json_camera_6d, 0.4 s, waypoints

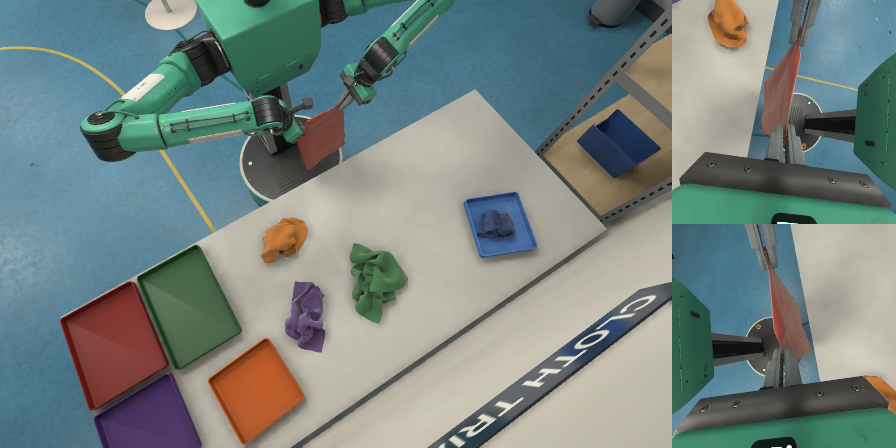R -110 -297 1107, 30 -10 95, 52 85 -7, 4. L 18 -373 1133, -50 37 78, -52 -85 8, 5. Base. Camera 2015, -1 -35 -94
{"right": {"position": [-0.110, -0.297, 1.107], "rotation": [0.802, -0.512, -0.306, 0.516, 0.853, -0.075], "gripper": 0.004}, "left": {"position": [0.018, -0.373, 1.133], "rotation": [-0.697, 0.368, -0.616, -0.517, -0.852, 0.075], "gripper": 0.005}, "base": [0.000, 0.000, 0.000]}

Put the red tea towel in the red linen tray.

{"right": {"position": [-0.111, -0.296, 1.107], "rotation": [0.801, -0.515, -0.306, 0.518, 0.852, -0.077], "gripper": 0.002}, "left": {"position": [0.017, -0.373, 1.133], "rotation": [-0.697, 0.370, -0.614, -0.517, -0.853, 0.073], "gripper": 0.002}, "base": [0.001, -0.102, -0.002]}
